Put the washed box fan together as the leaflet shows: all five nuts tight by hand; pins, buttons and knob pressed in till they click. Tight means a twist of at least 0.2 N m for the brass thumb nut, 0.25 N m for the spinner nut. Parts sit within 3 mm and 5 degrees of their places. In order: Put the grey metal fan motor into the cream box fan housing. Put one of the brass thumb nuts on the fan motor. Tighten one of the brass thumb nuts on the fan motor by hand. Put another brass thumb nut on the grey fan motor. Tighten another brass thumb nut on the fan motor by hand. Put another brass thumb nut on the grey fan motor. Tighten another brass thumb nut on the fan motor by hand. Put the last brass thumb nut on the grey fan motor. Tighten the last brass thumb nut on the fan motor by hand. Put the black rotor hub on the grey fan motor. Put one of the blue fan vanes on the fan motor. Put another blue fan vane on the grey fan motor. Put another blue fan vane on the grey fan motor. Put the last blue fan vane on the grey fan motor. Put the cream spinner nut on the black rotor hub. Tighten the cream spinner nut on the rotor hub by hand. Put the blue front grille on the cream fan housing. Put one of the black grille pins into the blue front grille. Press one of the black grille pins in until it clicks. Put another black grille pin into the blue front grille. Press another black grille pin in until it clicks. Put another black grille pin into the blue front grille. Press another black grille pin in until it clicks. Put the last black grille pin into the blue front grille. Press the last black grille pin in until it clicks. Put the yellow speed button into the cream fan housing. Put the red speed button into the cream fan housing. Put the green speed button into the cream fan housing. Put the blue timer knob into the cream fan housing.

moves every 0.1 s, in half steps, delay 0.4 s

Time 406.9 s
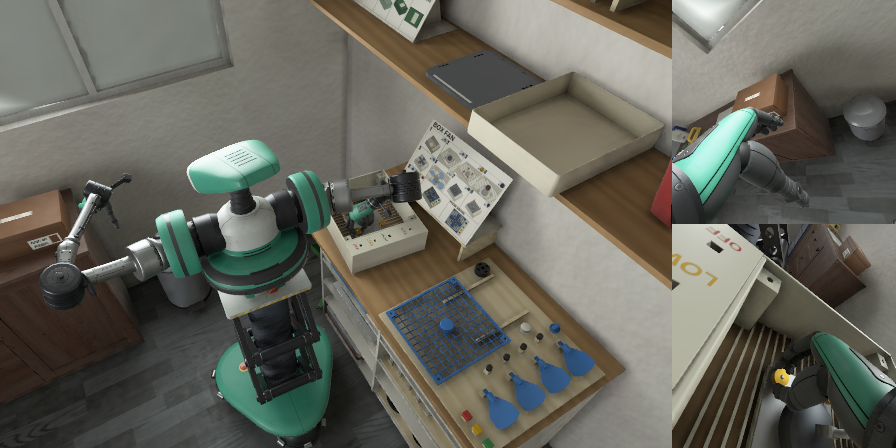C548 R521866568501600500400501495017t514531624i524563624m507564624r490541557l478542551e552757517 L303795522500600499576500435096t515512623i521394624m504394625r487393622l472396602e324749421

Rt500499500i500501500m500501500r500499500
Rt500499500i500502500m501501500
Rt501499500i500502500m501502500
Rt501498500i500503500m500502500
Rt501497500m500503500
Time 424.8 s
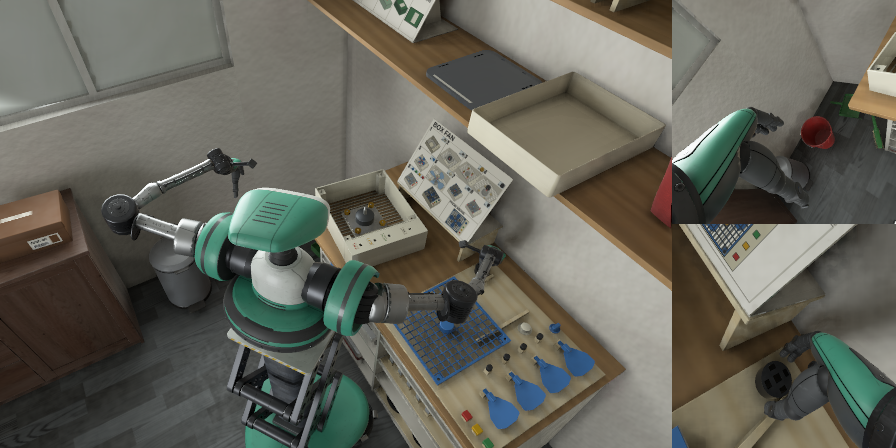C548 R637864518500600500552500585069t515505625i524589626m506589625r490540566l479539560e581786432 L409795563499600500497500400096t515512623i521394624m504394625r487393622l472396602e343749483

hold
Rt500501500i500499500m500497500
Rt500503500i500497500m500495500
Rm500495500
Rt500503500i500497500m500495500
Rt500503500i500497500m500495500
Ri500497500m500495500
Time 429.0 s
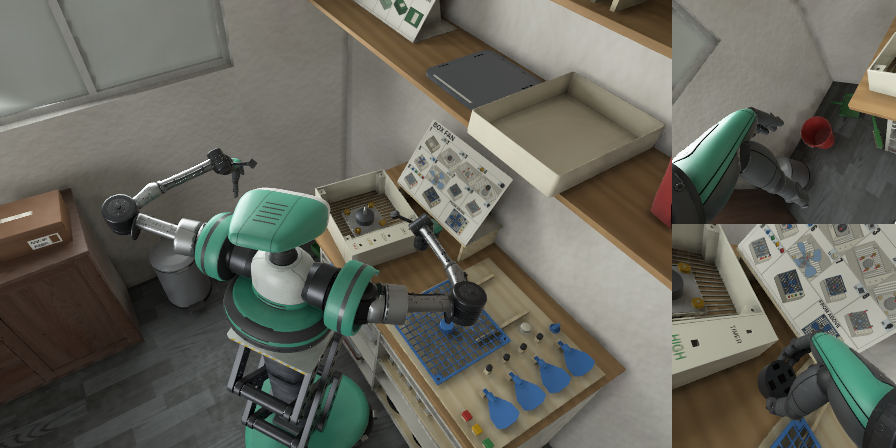C548 R570834534500600499553501585049t515511624i524575625m506575625r490542556l478541551e584777429 L409795563499600500497500400096t515512623i521394624m504394625r487393622l472396602e343749483

R419498598500500500500e440508606
R419500598e432506601
R421500598e421504596
R421500598502502500500e408500592
R421504596e398498585
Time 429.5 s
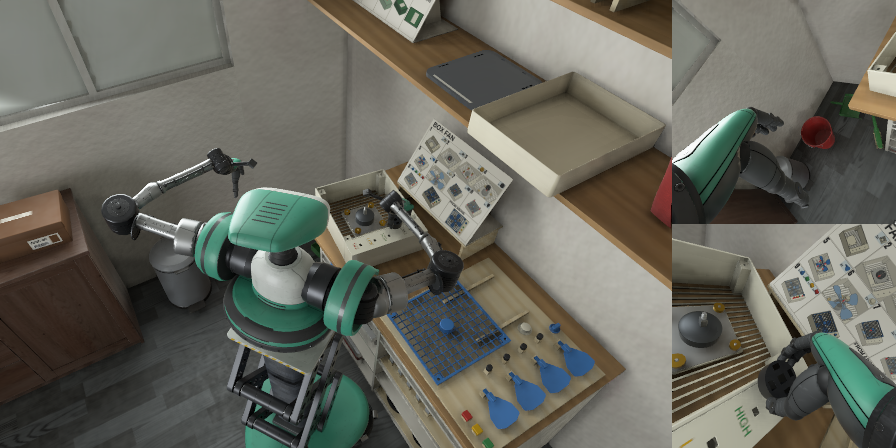C548 R550834558500600499553501585049t515511624i524575625m506575625r490542556l478541551e571780459 L409795563499600500497500400096t515512623i521394624m504394625r487393622l472396602e343749483

R432522583e396504569
R446538567502500500500e401510550
R470544538
R492544513
R504528502
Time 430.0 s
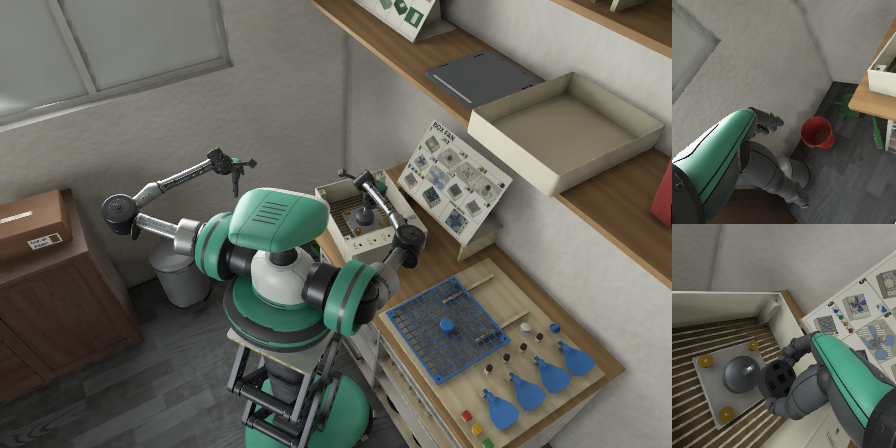C548 R528837585500600499554501584049t515511624i524575625m506575625r490542556l478541551e545780483 L408795563499600500497500400096t515512623i521394624m504394625r487393622l472396602e343749483

hold
hold
hold
R514496498
R526494497
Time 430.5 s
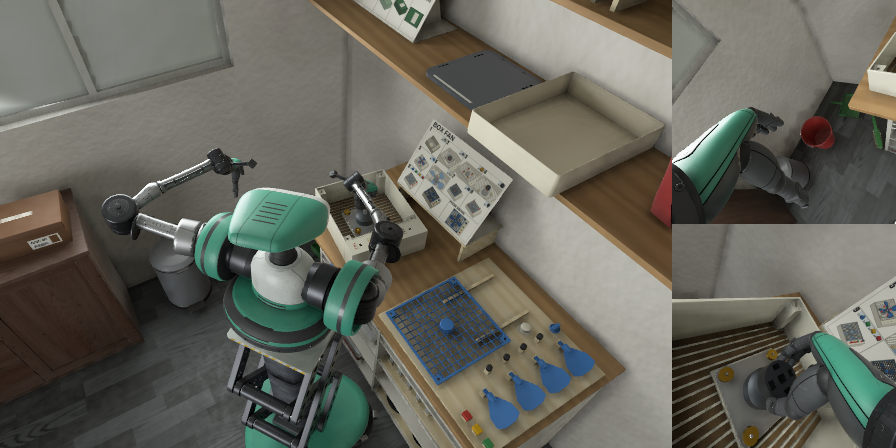C548 R525844589500600500554500584049t515511624i524575625m506575625r490542556l478541551e536783487 L409795563499600500497500400096t515512623i521394624m504394625r487393622l472396602e343749483

R522496497
hold
hold
hold
hold
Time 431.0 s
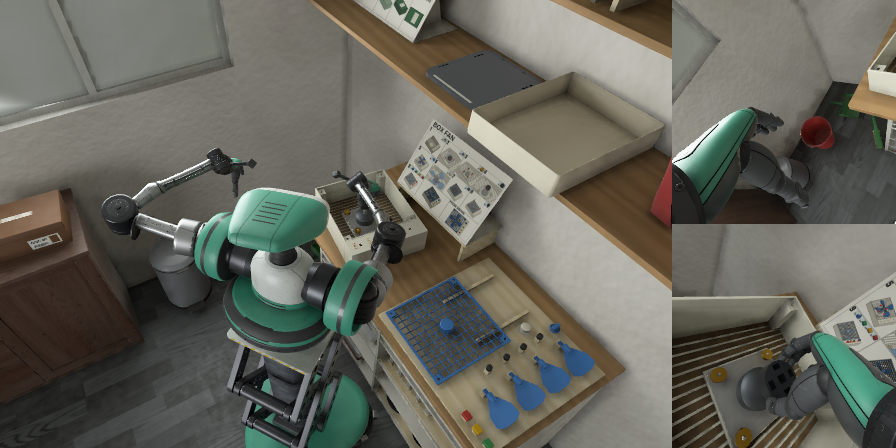C548 R529844588500600500554500584049t515511624i524575625m506575625r490542556l478541551e538783486 L409795563499600500497500400096t515512623i521394624m504394625r487393622l472396602e343749483

hold
R500502498
R500508498
R500510498
R500508500
R500504500
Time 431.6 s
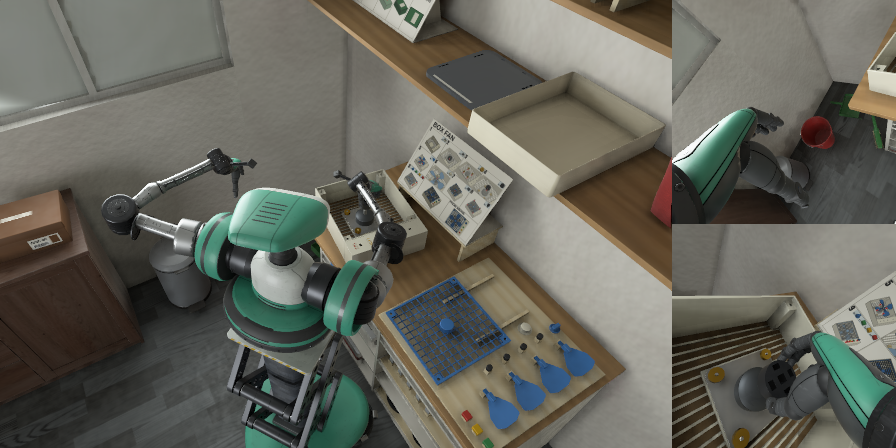C548 R529844588500600500554500584049t515511624i524575625m506575625r490542556l478541551e538783486 L408795563499600500497500400096t515512623i521394624m504394625r487393622l472396602e343749483

R500504498
R500504498
R500504500
R500506500
R500508500
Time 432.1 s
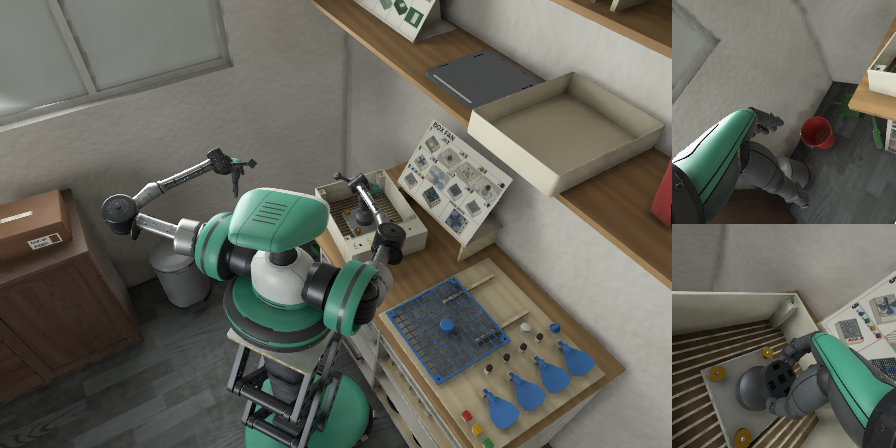C548 R529846588500600500554500584049t515511624i524575625m506575625r490542556l478541551e538784485 L408795563499600500497500400096t515512623i521394624m504394625r487393622l472396602e343749483

R500508500
R500508500
R500510500
R500508500
R500506500
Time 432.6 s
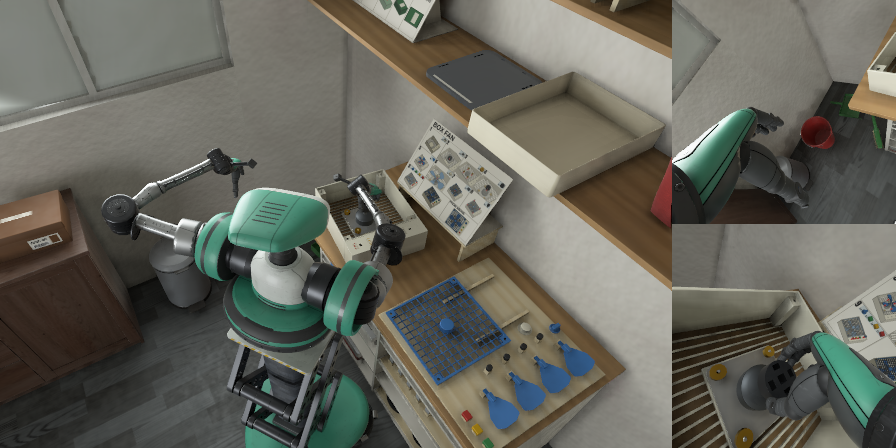C548 R529848588500600500554500584049t515511624i524575625m506575625r490542556l478541551e537785485 L408795563499600500497500400096t515512623i521394624m504394625r487393622l472396602e343749483

R500504500
R500504498
R500504498
R500504500
R500506500
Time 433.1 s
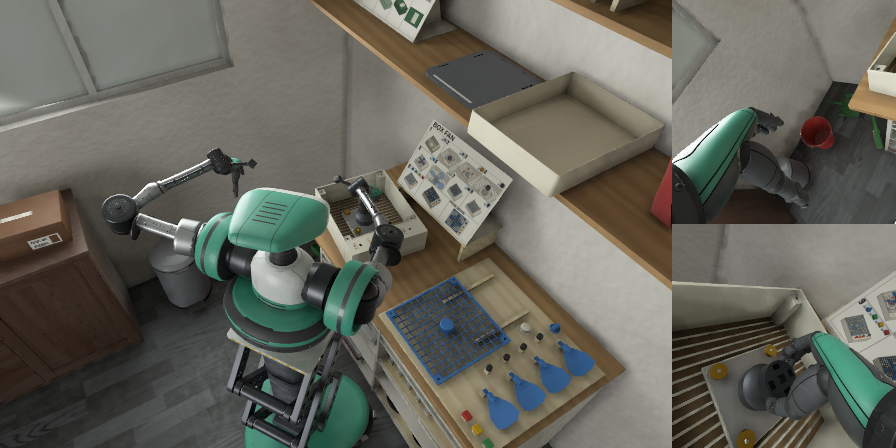C548 R529850588500600500554500584049t515511624i524575625m506575625r490542556l478541551e536786486 L408795563499600500497500400096t515512623i521394624m504394625r487393622l472396602e343749483

R500506500
R500508500
R500510500
R500512500
R500510500
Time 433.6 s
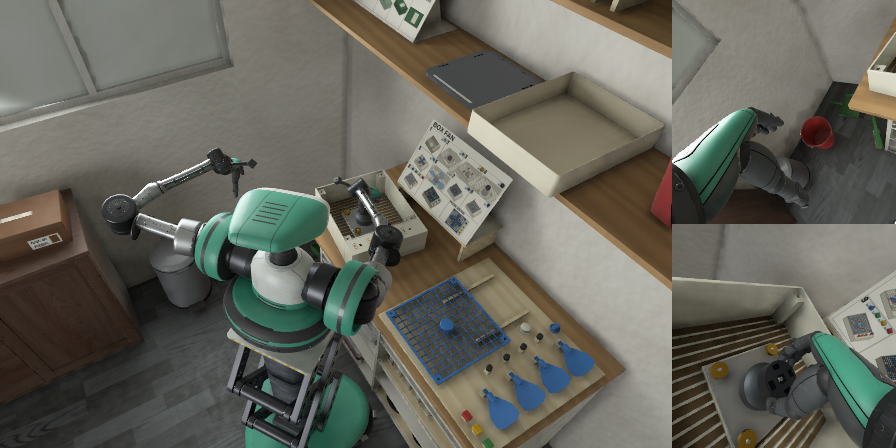C548 R529852588500600500554500584049t515511624i524575625m506575625r490542556l478541551e536787486 L408795563499600500497500400096t515512623i521394624m504394625r487393622l472396602e343749483

R500510500
R500510500
R500510498
R500508498
R500504500
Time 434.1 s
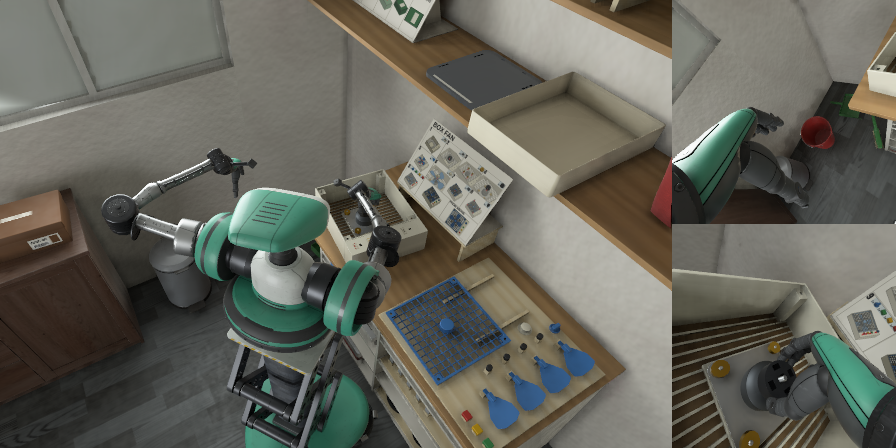C548 R529855588500600500554500584049t515511624i524575625m506575625r490542556l478541551e534788486 L408795563499600500497500400096t515512623i521394624m504394625r487393622l472396602e343749483

Rt502519498i499490499m499491497r500501500
hold
hold
hold
Rt502515498i499492498m500493498
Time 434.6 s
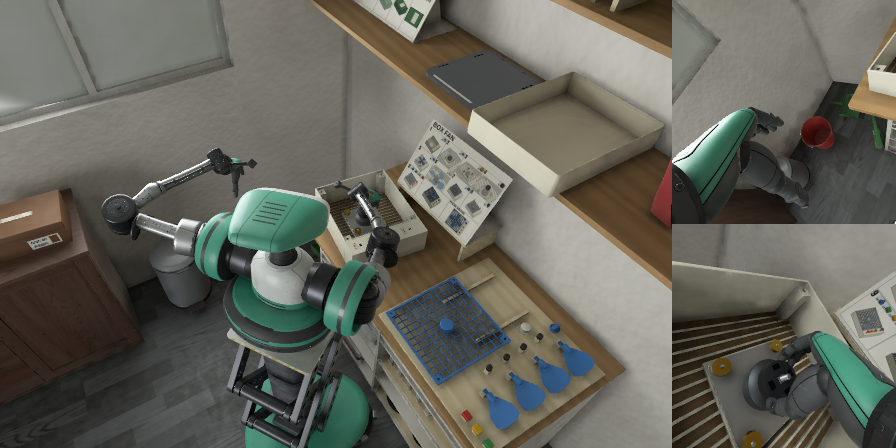C548 R529856588500600500554500584049t515511625i524575625m506575625r490543556l478541551e533789486 L408795563499600500497500400096t515512623i521394624m504394625r487393622l472396602e343749483

Rt501506500i500497500m500497500
Rt500499500i500501500m500501500
Ri500501500
Rt500499500i500502500m500502500
Rt500498500i500502500m500502500
Rt500496500i500504500m500504500
Rt500497500i500504500m500504500
Rt500501500i500506500m500505500r500500503l501498503
Rt500504500i499504500r500498506l500498505
Rt500504500r500499503l500499504
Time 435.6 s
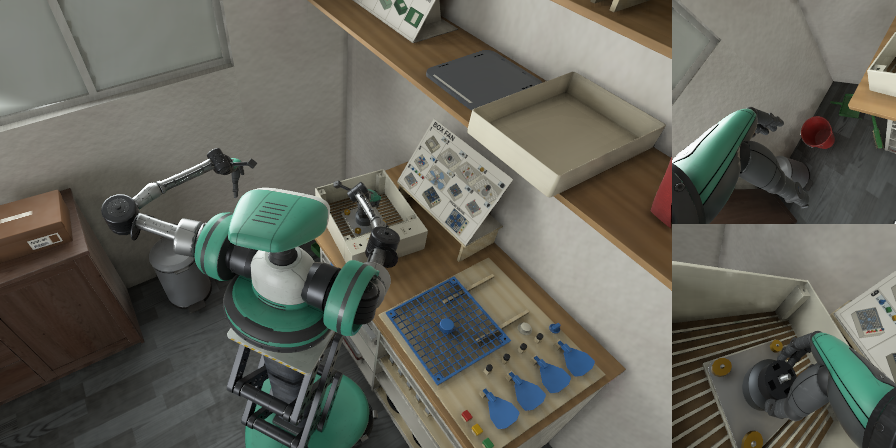C548 R529857588500600500554500584058t515506625i524579626m506579625r490543556l478541551e533789486 L408795563499600500497500400096t515512623i521394624m504394625r487393622l472396602e343749483

R500498500t500503500m501501500r500498505l500499505
hold
Rl500500502
Rr500500502l500500501
R500496500
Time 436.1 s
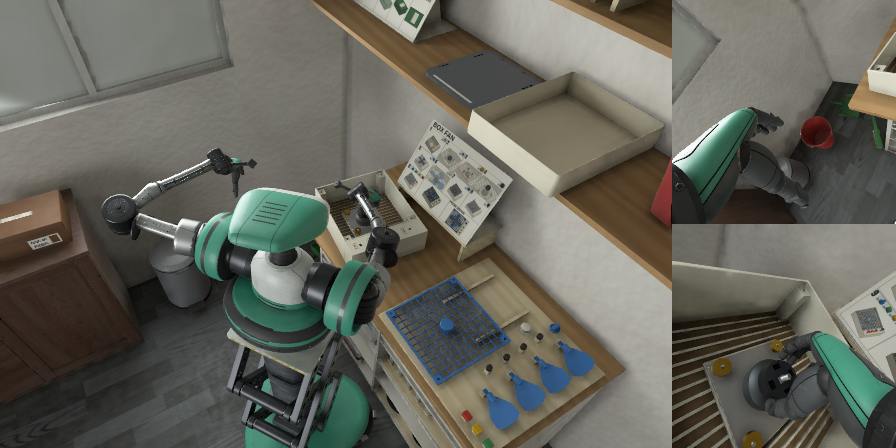C548 R529857588500600500554500584060t515509625i523584626m506583625r490541563l478539557e533789486 L408795563499600500497500400096t515512623i521394624m504394625r487393622l472396602e343749483

R500480500t500502500
R502456498
R507432491e541470493
R514418482t500502500i500499500m500499501r500500501l501500501e555462487
R530420462500502500500t500504500m500498500r499500500l501500500
R547434440500506500500t500501500l500500501
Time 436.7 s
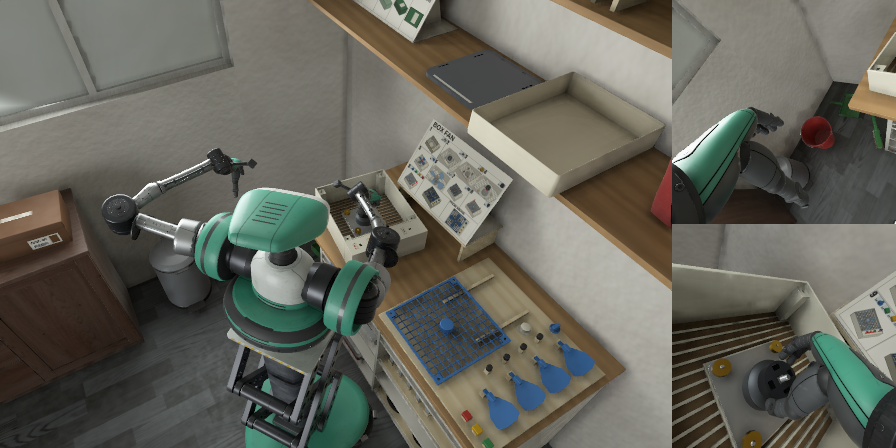C548 R529852588500600500554500584059t515510625i523584626m507583625r490540565l478539559e536787485 L408795563499600500497500400096t515512623i521394624m504394625r487393622l472396602e343749483

R565458420498508500500t500502500m500498500
R575482408498508502500t500501500i500498500
R579496402498508502500t500503500i500499500r501500500l501500500e588496413
R578500400498508500500t500508499i500496499m500497499r501500498l501501498e577492408
R578500400498508500500t499500500i500497500m500499500r500500501l501500500e567494403
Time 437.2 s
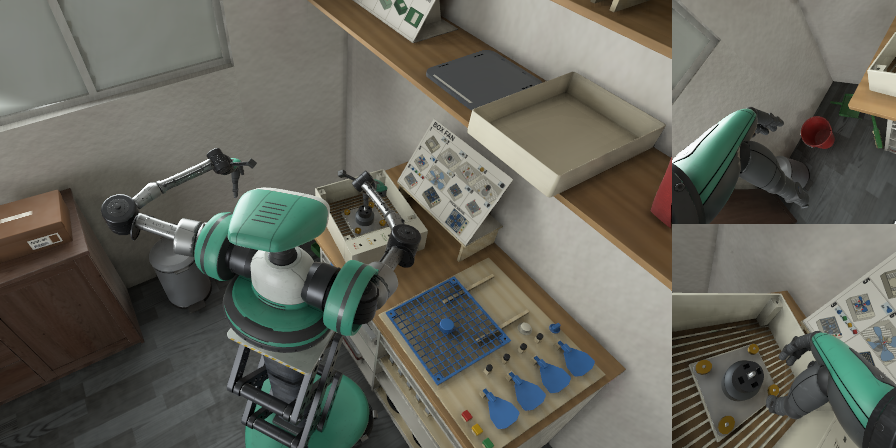C548 R539834576501600501557499582054t515513625i523583626m507581625r489540566l478539560e556781476 L408795563500600499497499400096t515512623i521394624m504394625r487393622l472396602e343749483

R581502402498508500500t500504500m500496500r499500500l500500499e556494400
R581502402498508500500t500498500i500499500m500499500r500500501l500500501e548490399
R578502400498508500500t500499500i500498500m500499500e540488396
R578504400498508500500t500499500e531486393
R578502400498508500500t500501500i500498500m500498500e521482395
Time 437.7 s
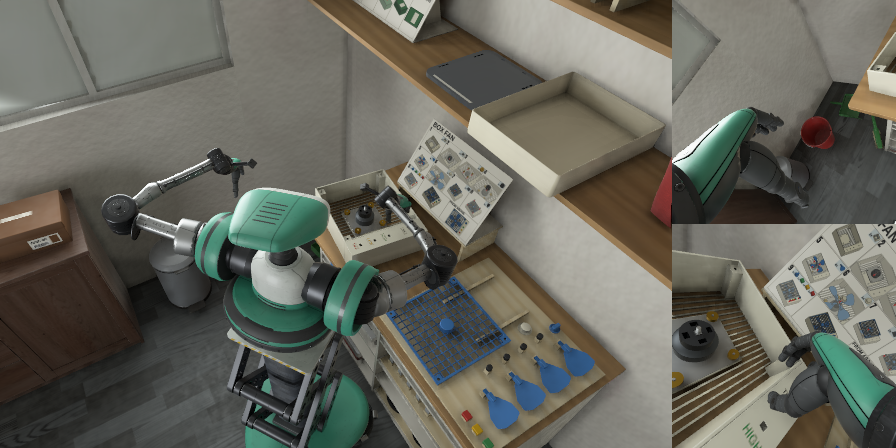C548 R560834550501600501563499578047t515517624i523579626m507578625r490540566l479539559e576780451 L408795563499600500497499400096t515512623i521394624m504394625r487393622l472396602e343749483

R578500400498508500500t500504500
R579500402498508500500t500501500i500498500
R579502402498508500500t500503500i500498500m500499500
R577500402500508502500t500507499i500495499m500496499r500500498l500500498
R577500404500508502500t500501500i500499500m500499500r499500500l501500500
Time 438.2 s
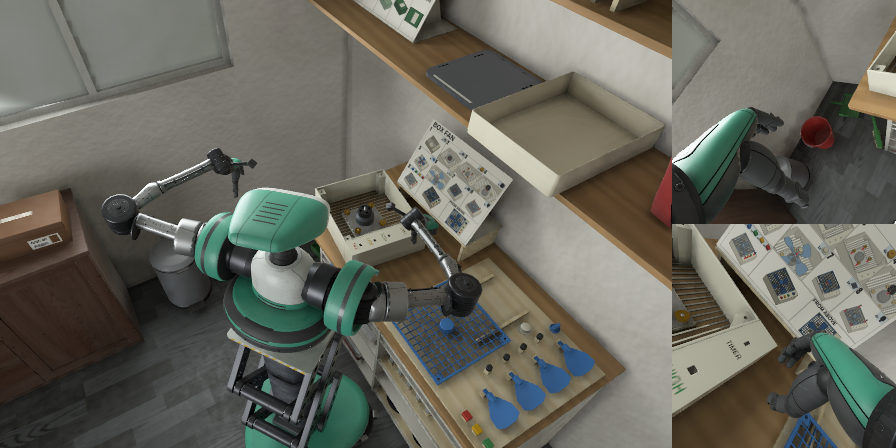C548 R579834526501600500568499574044t515517624i523577625m507576625r490540566l479539560e584775423 L409795563499600500497500400096t515512623i521394624m504394625r487393622l472396602e343749483

R579500404498508500500t500505500i500497500m500497500r500500499l500500499
R577500402498508500500t500499500i500501500m500500501r500500501l500500501
R577500402500508500500t500505500i500498500m500498500r500500499l500500499
R577500402500508500500t500498500m500499500r500500501l500500501
R579500404500510500500t500499500m500498500e469480441
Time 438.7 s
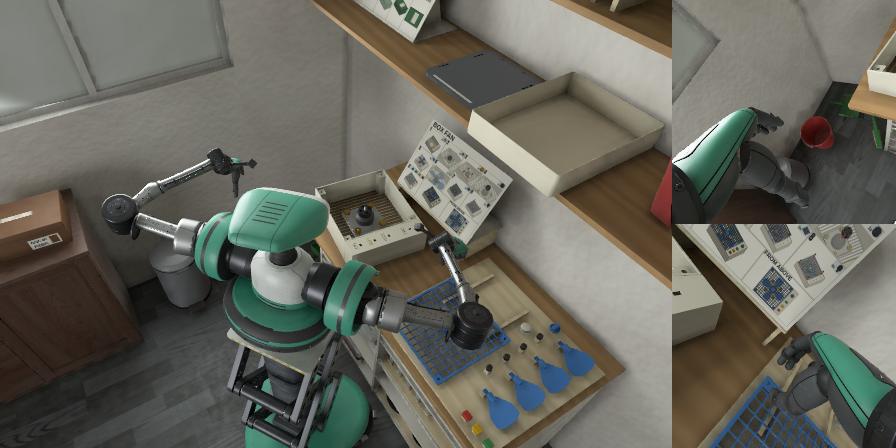C548 R602834498500600500574500568036t515522624i523573625m506573625r490540565l479539559e582768397 L409795563499600500497500400096t515512623i521394624m504394625r487393622l472396602e343749483

R579500404500510500500i500499500e470486451
R577500404500508500500t500501500i500499500m500498500e473484461
R577500402500508500500t500503500e476488467
R577500402500508500500t500501500e479490472
R579500402500508500500t500502500i500499500m500499500
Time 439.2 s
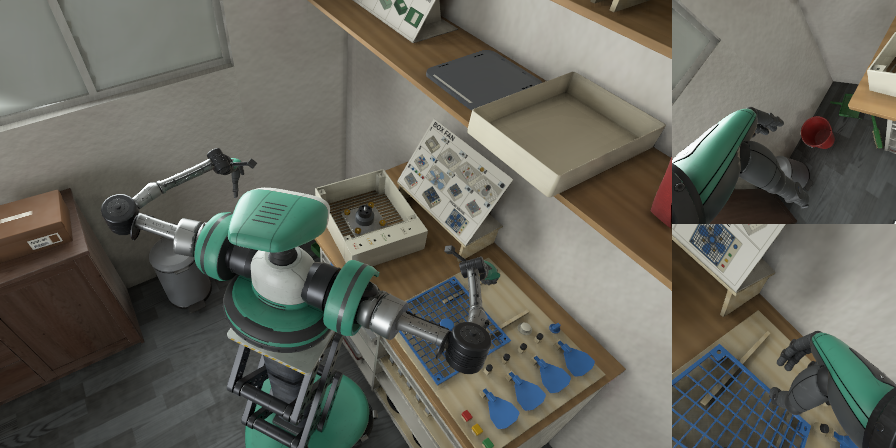C548 R623834471500600500579500561033t515523624i523571625m506571625r490540566l478539560e574762380 L408795563499600500497500400096t515512623i521394624m504394625r487393622l472396602e343749483

R579500402498508500500t500507499i500496500m500496499r500500498l501500498
R577500404500508500500t500502500m500498500r499500500l501500500
R577502404500508498500t500503500i500499500m500498500r499500500
R573512408500508498500t500498501i500499500r500500501l500500501
R568526417500508500500t500502500i500498500m500499500
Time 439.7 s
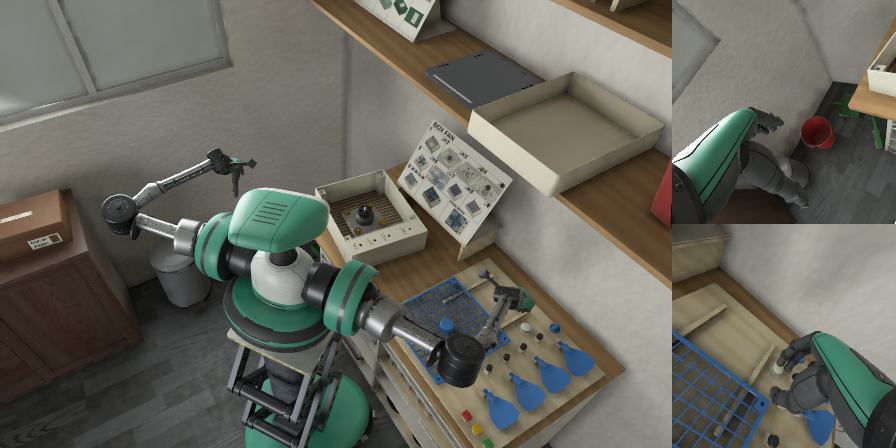C548 R644834445499600500583500556027t515527624i523569625m506568625r490540566l479539559e569759374 L408795563499600500497500400096t515512623i521394624m504394625r487393622l472396602e343749483

R551552437500506500500t500499500i500499500
R530572462
R514570484
R503552496
R500528500
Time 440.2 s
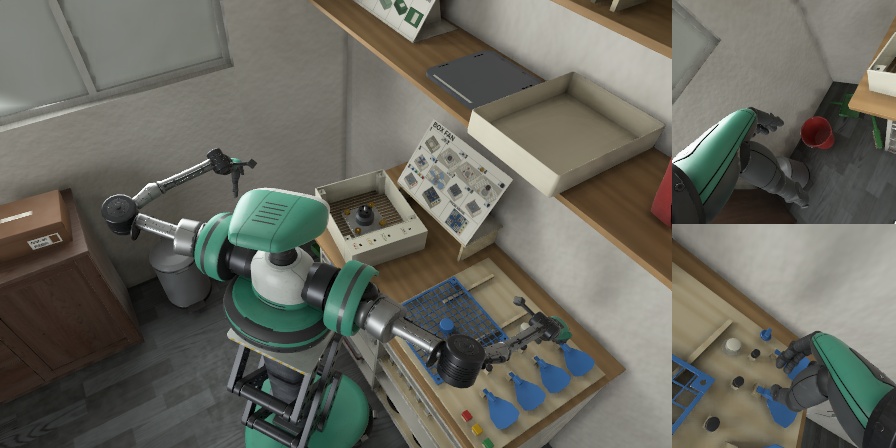C548 R663840422499600500587500550022t515529624i523566625m506566625r490540566l479539560e571762377 L408795563499600500497500400096t515512623i521394624m504394625r487393622l472396602e343749483

hold
hold
R498500500
R498502500
R498516498500502500500
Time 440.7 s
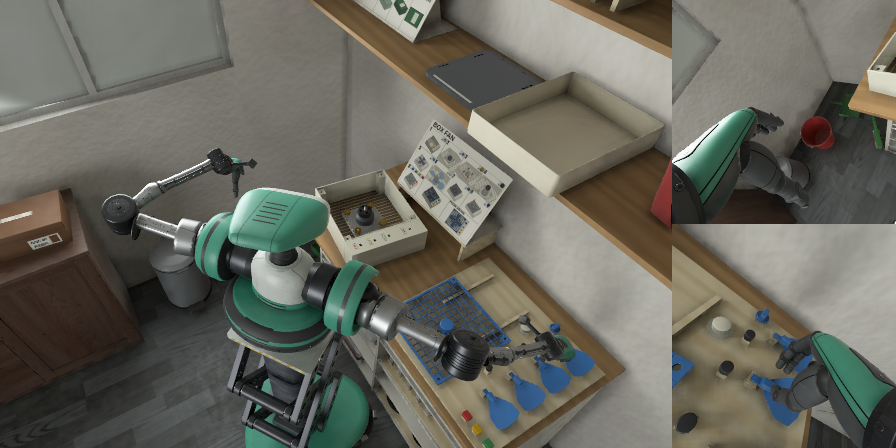C548 R665851420500600500587500549023t515528624i523566625m506566625r490540566l479539560e574765381 L408795563499600500497500400096t515512623i521394624m504394625r487393622l472396602e343749483

R496534497
R498540498500502500500
R500538500
R500524500
hold
